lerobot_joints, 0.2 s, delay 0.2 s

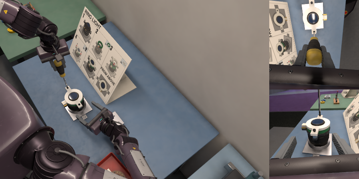R joints 63 69 -111 121 -1 29 -137, 321 -28 990, 1 98 -21, 100 -1 0, 84. L joints 147 37 -121 131 -66 37 67, 349 131 1154, 0 0 -100, -92 39 0, 28. Torso joints 798. Base. Camera 73 -474 1937, 43 32 -85, 64 -77 4
{"right_j1.pos": 62.6, "right_j2.pos": 68.5, "right_j3.pos": -110.8, "right_j4.pos": 121.2, "right_j5.pos": -0.6, "right_j6.pos": 29.5, "right_j7.pos": -136.6, "right_grip.pos": 77, "left_j1.pos": 147.3, "left_j2.pos": 36.9, "left_j3.pos": -120.8, "left_j4.pos": 131.5, "left_j5.pos": -65.7, "left_j6.pos": 37.2, "left_j7.pos": 67.2, "left_grip.pos": 26, "t1.pos": 798.4, "forward.pos": 0.0, "left.pos": 0.0, "turn_left.pos": 0.0}

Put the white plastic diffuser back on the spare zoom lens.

{"right_j1.pos": 62.6, "right_j2.pos": 68.4, "right_j3.pos": -110.8, "right_j4.pos": 121.1, "right_j5.pos": -0.6, "right_j6.pos": 29.5, "right_j7.pos": -136.6, "right_grip.pos": 77, "left_j1.pos": 147.0, "left_j2.pos": 36.9, "left_j3.pos": -121.1, "left_j4.pos": 131.9, "left_j5.pos": -65.0, "left_j6.pos": 36.6, "left_j7.pos": 18.9, "left_grip.pos": 0, "t1.pos": 798.7, "forward.pos": 0.0, "left.pos": -0.1, "turn_left.pos": 0.0}
